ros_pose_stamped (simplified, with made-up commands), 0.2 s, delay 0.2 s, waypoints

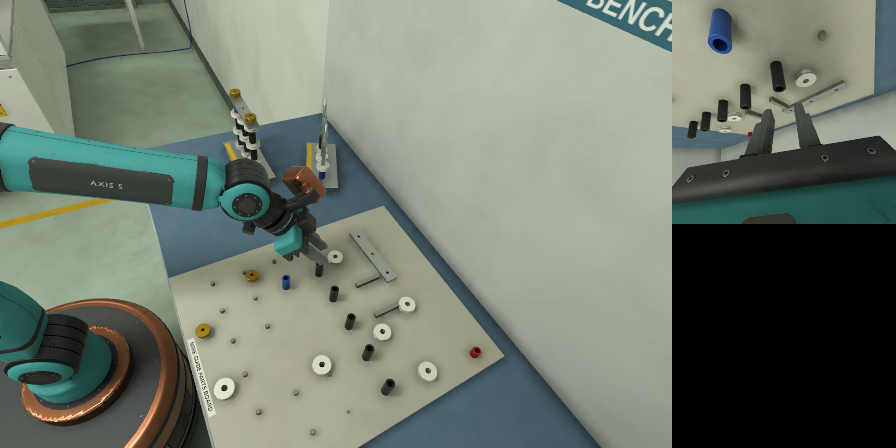R 615 -331 91, 50 -38 -78, 61 79 0, 27. Base. Camera 304 -654 701, 48 45 -75, 76 -64 10
pose: {position: {x: 0.6155, y: -0.3314, z: 0.0913}, orientation: {x: 0.306, y: 0.892, z: -0.107, w: 0.314}}
gripper: {position: 0.0270}
base: {forward: 0.0000, left: 0.0000, turn_left: 0.000}

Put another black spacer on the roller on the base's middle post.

pose: {position: {x: 0.6153, y: -0.3319, z: 0.0658}, orientation: {x: 0.305, y: 0.893, z: -0.106, w: 0.315}}
base: {forward: -0.0001, left: -0.0002, turn_left: -0.001}
